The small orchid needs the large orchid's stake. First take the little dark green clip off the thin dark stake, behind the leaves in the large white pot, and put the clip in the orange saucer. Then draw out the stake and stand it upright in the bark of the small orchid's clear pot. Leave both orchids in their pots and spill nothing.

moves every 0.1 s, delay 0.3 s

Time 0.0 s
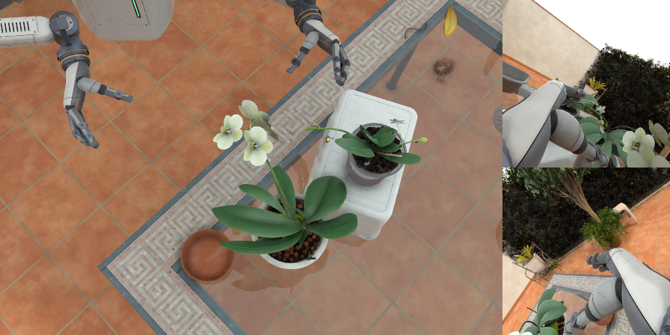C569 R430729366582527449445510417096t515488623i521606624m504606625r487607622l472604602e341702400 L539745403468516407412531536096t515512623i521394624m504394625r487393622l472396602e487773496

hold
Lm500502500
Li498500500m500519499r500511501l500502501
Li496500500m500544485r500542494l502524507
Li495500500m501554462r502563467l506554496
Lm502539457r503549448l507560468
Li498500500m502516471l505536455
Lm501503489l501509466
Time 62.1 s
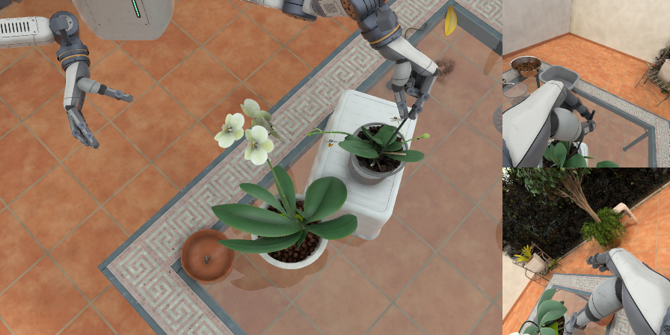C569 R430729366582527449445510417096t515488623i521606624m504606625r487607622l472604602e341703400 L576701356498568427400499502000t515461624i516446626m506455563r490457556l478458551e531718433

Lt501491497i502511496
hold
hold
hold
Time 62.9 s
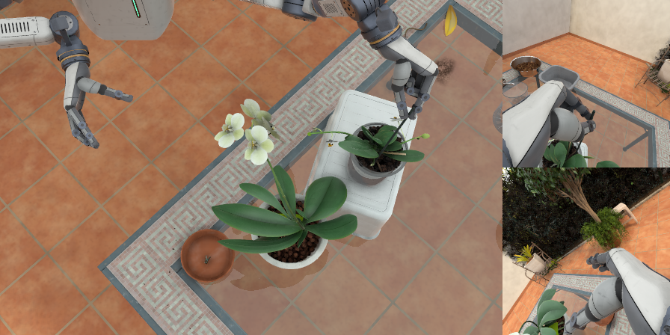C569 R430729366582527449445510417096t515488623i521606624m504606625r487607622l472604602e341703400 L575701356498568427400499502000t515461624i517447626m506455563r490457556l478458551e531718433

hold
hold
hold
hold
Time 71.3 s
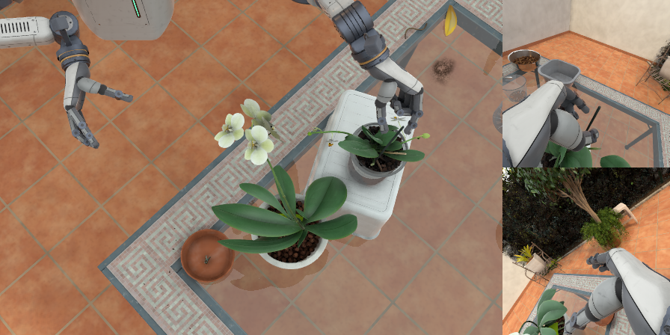C569 R430729366582527449445510417096t515488623i521606624m504606625r487607622l472604602e341703400 L574717356498568427400499502018t515476625i515430626m507456574r490460566l478461559e535721448

hold
hold
hold
hold
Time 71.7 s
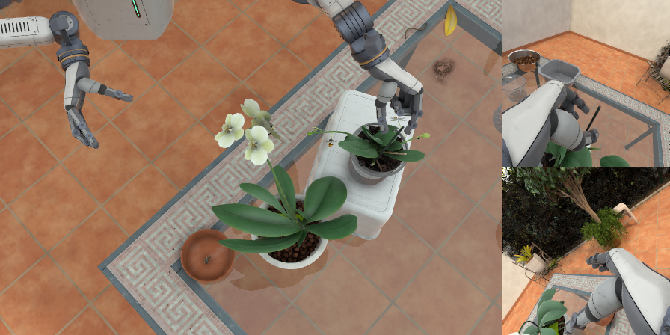C569 R430729366582527449445510417096t515488623i521606624m504606625r487607622l472604602e341703400 L574717356498568427400499502018t515476625i515430626m507456574r490460566l478461559e535721448

hold
hold
hold
hold
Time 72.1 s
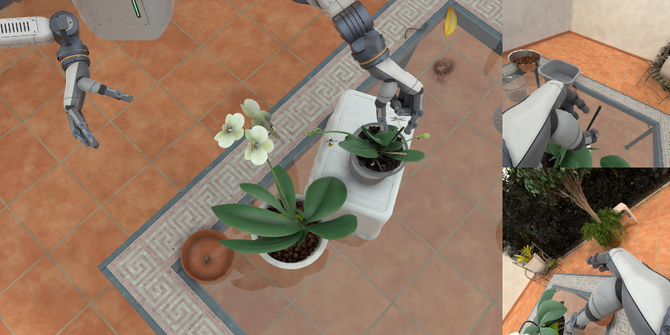C569 R430729366582527449445510417096t515488623i521606624m504606625r487607622l472604602e341703400 L574717356498568427400499502018t515476625i515430626m507456574r490460566l478461559e535721448

hold
hold
hold
hold
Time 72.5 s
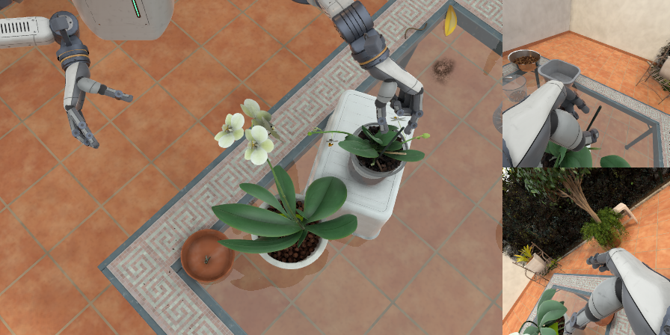C569 R430729366582527449445510417096t515488623i521606624m504606625r487607622l472604602e341703400 L574717356498568427400499502018t515476625i515430626m507456574r490460566l478461559e535721448

hold
hold
hold
hold
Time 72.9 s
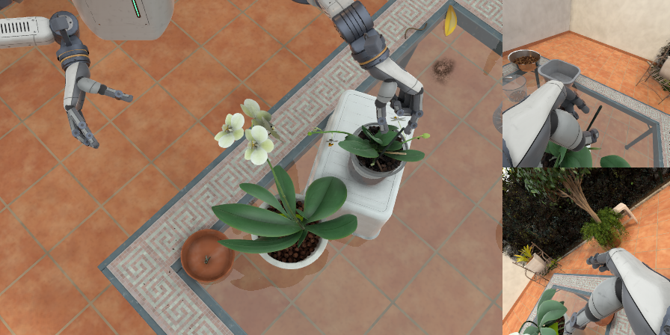C569 R430729366582527449445510417096t515488623i521606624m504606625r487607622l472604602e341703400 L574717356498568427400499502018t515476625i515430626m507456574r490460566l478461559e535721448

hold
hold
hold
hold
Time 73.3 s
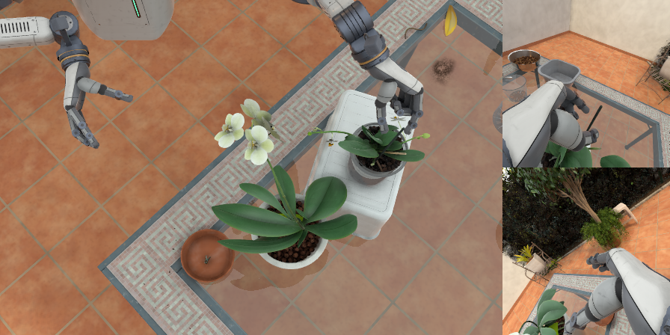C569 R430729366582527449445510417096t515488623i521606624m504606625r487607622l472604602e341703400 L574717356498568427400499502018t515476625i515430626m507456574r490460566l478461559e535721448

hold
hold
hold
hold
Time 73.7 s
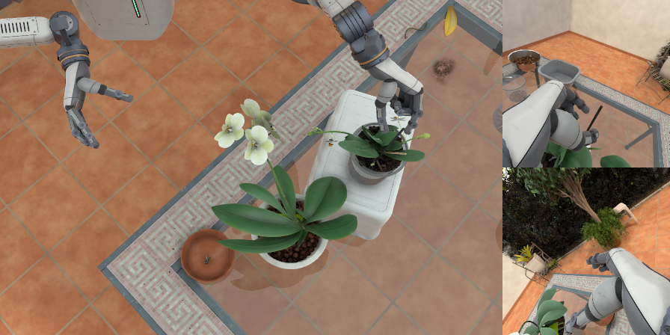C569 R430729366582527449445510417096t515488623i521606624m504606625r487607622l472604602e341703400 L574717356498568427400499502018t515476625i515430626m507456574r490460566l478461559e535721448

hold
hold
hold
hold
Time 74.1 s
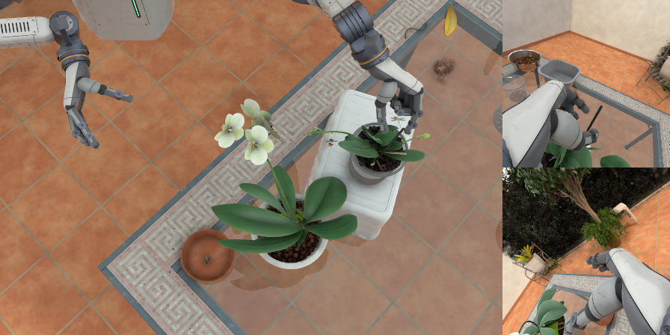C569 R430729366582527449445510417096t515488623i521606624m504606625r487607622l472604602e341703400 L574717356498568427400499502018t515476625i515430626m507456574r490460566l478461559e535721448

hold
hold
hold
hold
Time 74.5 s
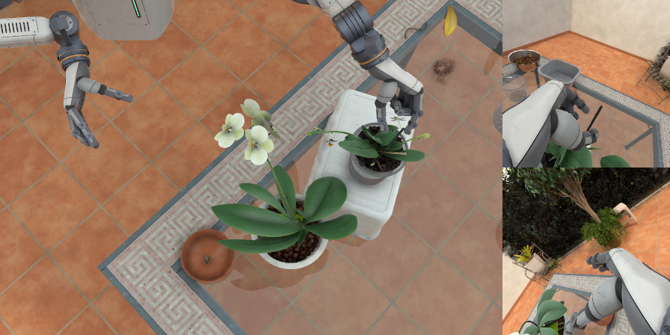C569 R430729366582527449445510417096t515488623i521606624m504606625r487607622l472604602e341703400 L574717356498568427400499502018t515476625i515430626m507456574r490460566l478461559e535721448

hold
hold
hold
hold
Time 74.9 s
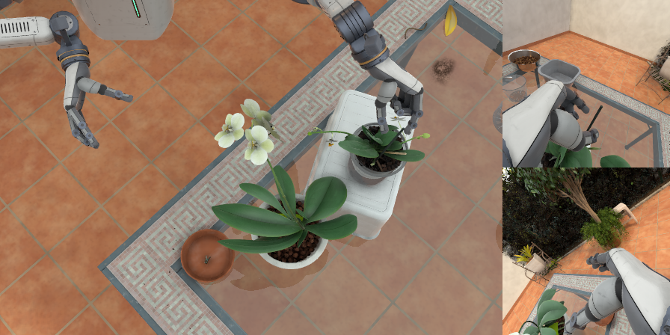C569 R430729366582527449445510417096t515488623i521606624m504606625r487607622l472604602e341703400 L574717356498568427400499502018t515476625i515430626m507456574r490460566l478461559e535721448

hold
hold
hold
hold
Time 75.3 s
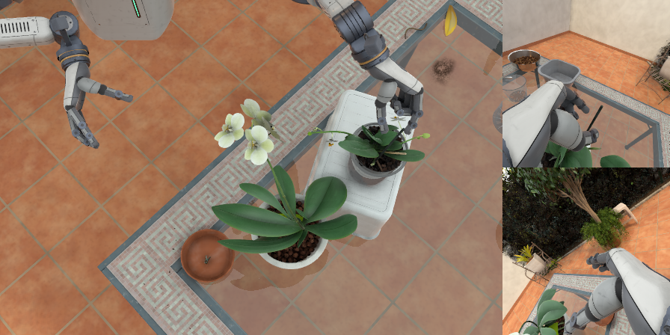C569 R430729366582527449445510417096t515488623i521606624m504606625r487607622l472604602e341703400 L574717356498568427400499502018t515476625i515430626m507456574r490460566l478461559e535721448

hold
hold
hold
hold
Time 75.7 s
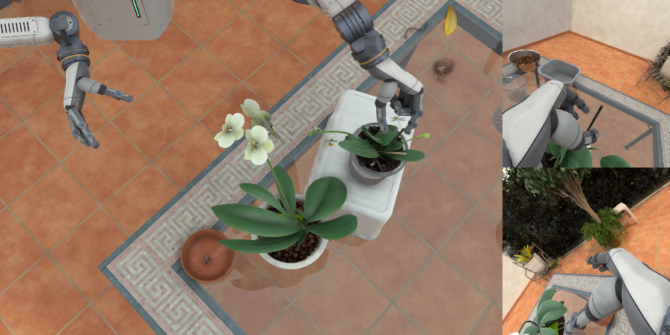C569 R430729366582527449445510417096t515488623i521606624m504606625r487607622l472604602e341703400 L574717356498568427400499502018t515476625i515430626m507456574r490460566l478461559e535721448

hold
hold
hold
hold
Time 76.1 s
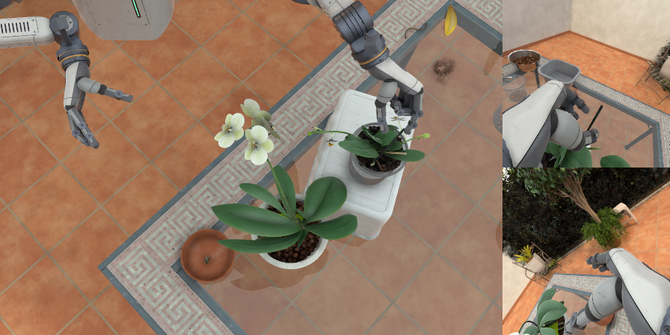C569 R430729366582527449445510417096t515488623i521606624m504606625r487607622l472604602e341703400 L574717356498568427400499502018t515476625i515430626m507456574r490460566l478461559e535721448

hold
hold
hold
hold
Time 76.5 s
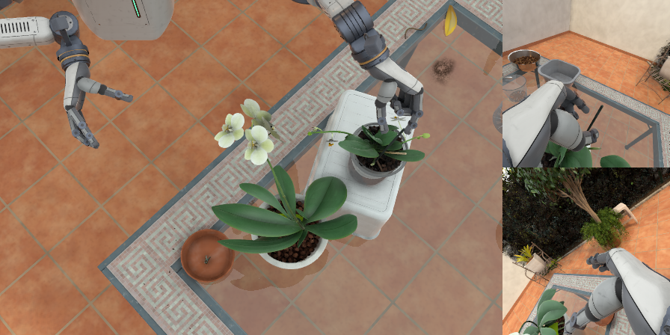C569 R430729366582527449445510417096t515488623i521606624m504606625r487607622l472604602e341703400 L574717356498568427400499502018t515476625i515430626m507456574r490460566l478461559e535721448

hold
hold
hold
hold
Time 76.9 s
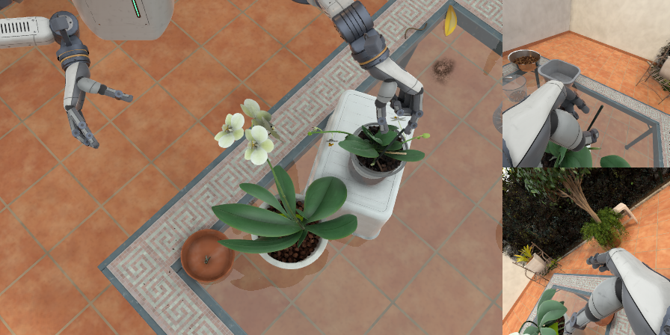C569 R430729366582527449445510417096t515488623i521606624m504606625r487607622l472604602e341703400 L574717356498568427400499502018t515476625i515430626m507456574r490460566l478461559e535721448

hold
hold
hold
hold
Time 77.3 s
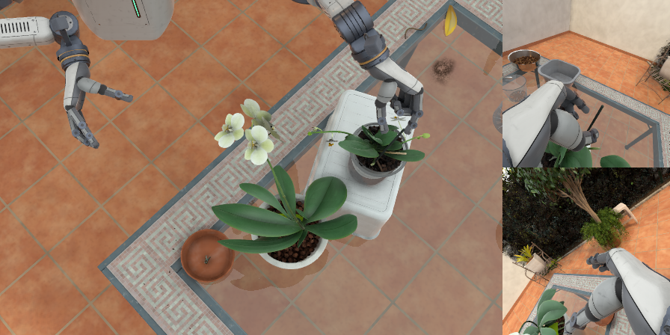C569 R430729366582527449445510417096t515488623i521606624m504606625r487607622l472604602e341703400 L574717356498568427400499502018t515476625i515430626m507456574r490460566l478461559e535721448

hold
hold
hold
hold
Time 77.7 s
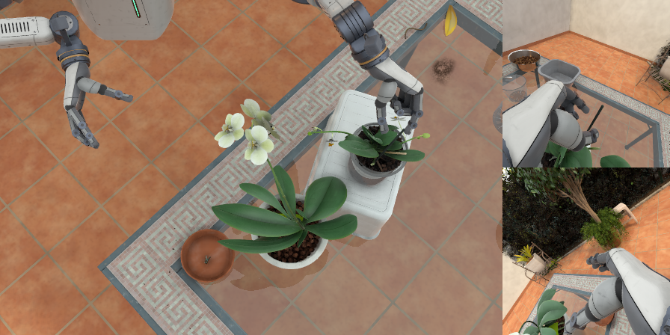C569 R430729366582527449445510417096t515488623i521606624m504606625r487607622l472604602e341703400 L574717356498568427400499502018t515476625i515430626m507456574r490460566l478461559e535721448

hold
hold
hold
hold
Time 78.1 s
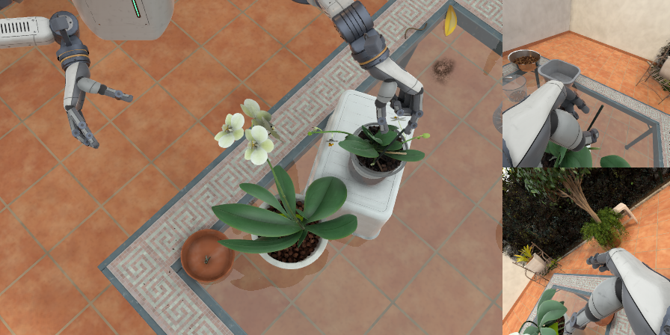C569 R430729366582527449445510417096t515488623i521606624m504606625r487607622l472604602e341703400 L574717356498568427400499502018t515476625i515430626m507456574r490460566l478461559e535721448

hold
hold
hold
hold
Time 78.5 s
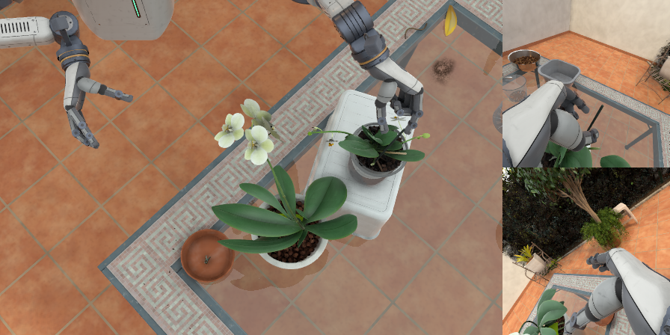C569 R430729366582527449445510417096t515488623i521606624m504606625r487607622l472604602e341703400 L574717356498568427400499502018t515476625i515430626m507456574r490460566l478461559e535721448

hold
hold
hold
hold
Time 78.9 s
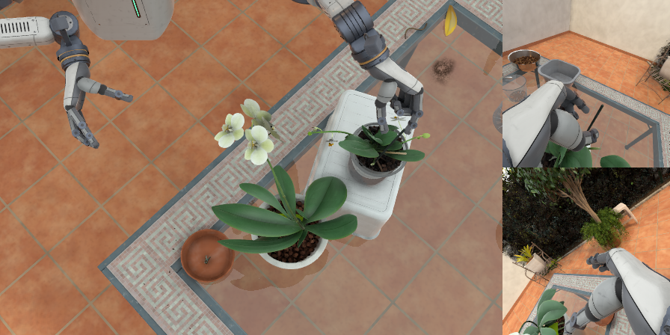C569 R430729366582527449445510417096t515488623i521606624m504606625r487607622l472604602e341703400 L574717356498568427400499502018t515476625i515430626m507456574r490460566l478461559e535721448

hold
hold
hold
hold
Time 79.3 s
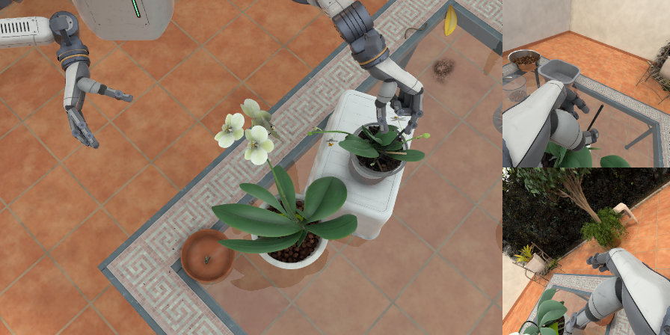C569 R430729366582527449445510417096t515488623i521606624m504606625r487607622l472604602e341703400 L574717356498568427400499502018t515476625i515430626m507456574r490460566l478461559e535721448

hold
hold
hold
hold
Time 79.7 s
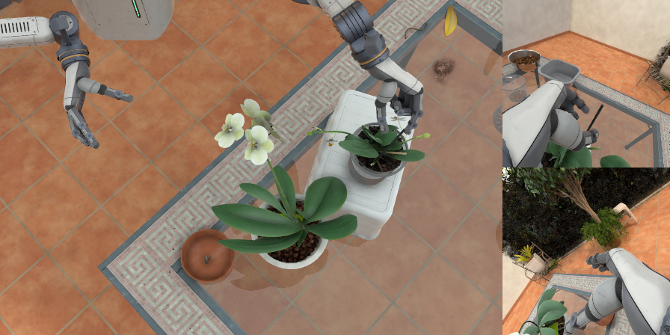C569 R430729366582527449445510417096t515488623i521606624m504606625r487607622l472604602e341703400 L574717356498568427400499502018t515476625i515430626m507456574r490460566l478461559e535721448

hold
hold
hold
hold
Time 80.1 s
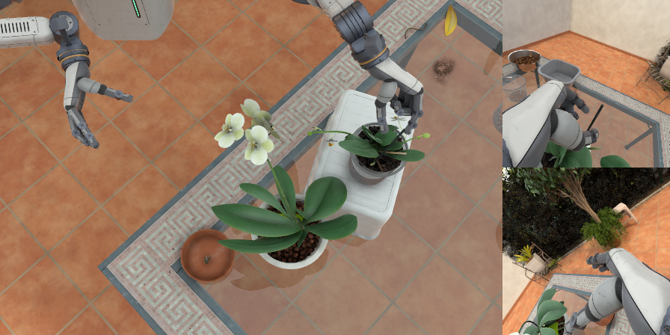C569 R430729366582527449445510417096t515488623i521606624m504606625r487607622l472604602e341703400 L574717356498568427400499502018t515476625i515430626m507456574r490460566l478461559e535721448

hold
hold
hold
hold
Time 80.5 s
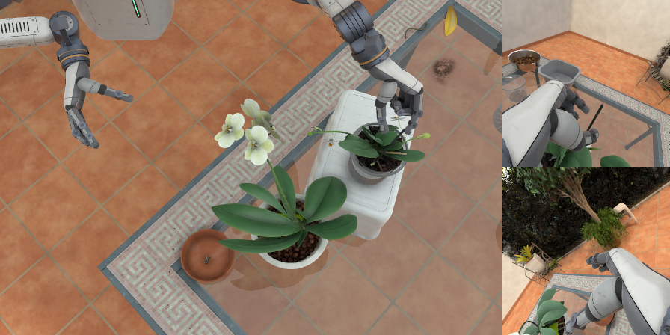C569 R430729366582527449445510417096t515488623i521606624m504606625r487607622l472604602e341703400 L574717356498568427400499502018t515476625i515430626m507456574r490460566l478461559e535721448

hold
hold
hold
hold
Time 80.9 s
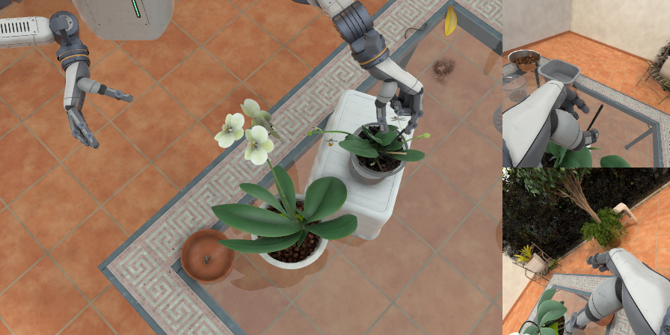C569 R430729366582527449445510417096t515488623i521606624m504606625r487607622l472604602e341703400 L574717356498568427400499502018t515476625i515430626m507456574r490460566l478461559e535721448

hold
hold
hold
hold
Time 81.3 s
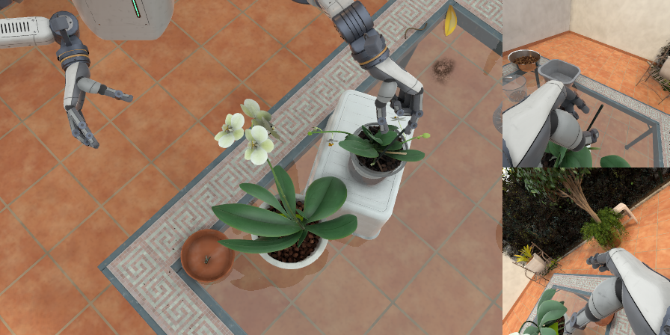C569 R430729366582527449445510417096t515488623i521606624m504606625r487607622l472604602e341703400 L574717356498568427400499502018t515476625i515430626m507456574r490460566l478461559e535721448

hold
hold
hold
hold
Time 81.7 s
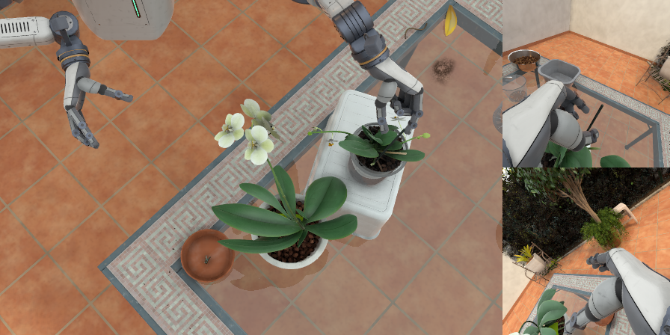C569 R430729366582527449445510417096t515488623i521606624m504606625r487607622l472604602e341703400 L574717356498568427400499502018t515476625i515430626m507456574r490460566l478461559e535721448

hold
hold
hold
hold
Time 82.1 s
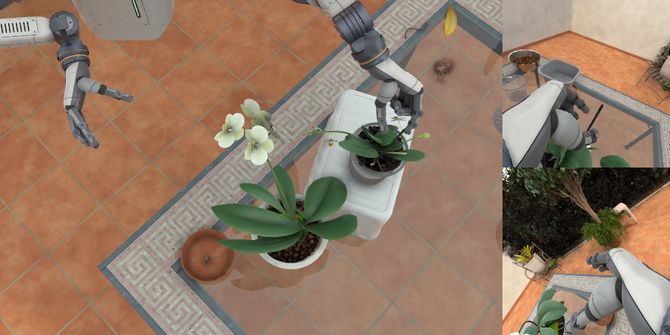C569 R430729366582527449445510417096t515488623i521606624m504606625r487607622l472604602e341703400 L574717356498568427400499502018t515476625i515430626m507456574r490460566l478461559e535721448

hold
hold
hold
hold
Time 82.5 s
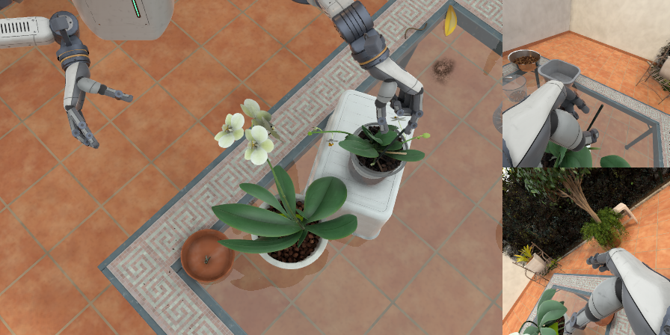C569 R430729366582527449445510417096t515488623i521606624m504606625r487607622l472604602e341703400 L574717356498568427400499502018t515476625i515430626m507456574r490460566l478461559e535721448

hold
hold
hold
hold
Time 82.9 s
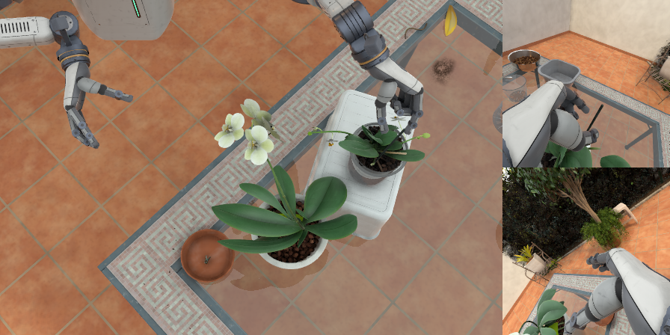C569 R430729366582527449445510417096t515488623i521606624m504606625r487607622l472604602e341703400 L574717356498568427400499502018t515476625i515430626m507456574r490460566l478461559e535721448

hold
hold
hold
hold
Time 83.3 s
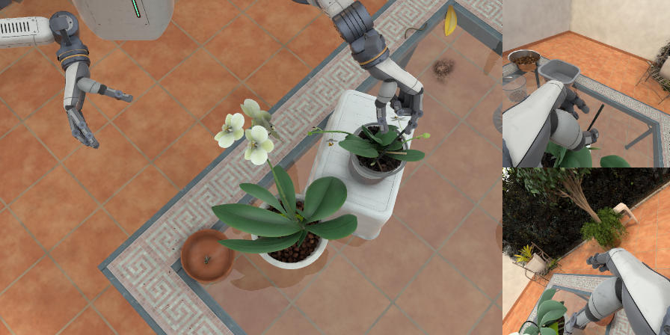C569 R430729366582527449445510417096t515488623i521606624m504606625r487607622l472604602e341703400 L574717356498568427400499502018t515476625i515430626m507456574r490460566l478461559e535721448

hold
hold
hold
L500496510t500504500i500497500
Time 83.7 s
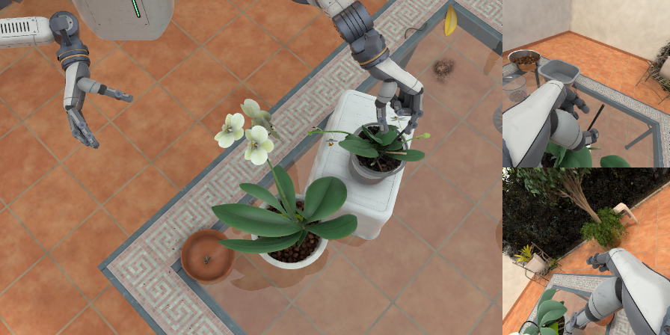C569 R430729366582527449445510417096t515488623i521606624m504606625r487607622l472604602e341703400 L574717356498568427400499502018t515476625i515430626m507456574r490460566l478461559e535721448

L501491521t500508500i500492500
L501486532
L501484538e500486535
L502483539t500502500e497488535
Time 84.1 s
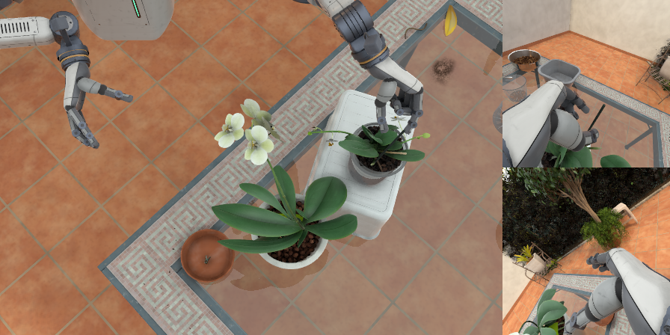C569 R430729366582527449445510417096t515488623i521606624m504606625r487607622l472604602e341703400 L575716358498568427400499502021t515478625i515429626m507456574r490460566l478461559e535719452

L502484538e496491531
L501487530e496493523
L501492520e497495514
L500496509
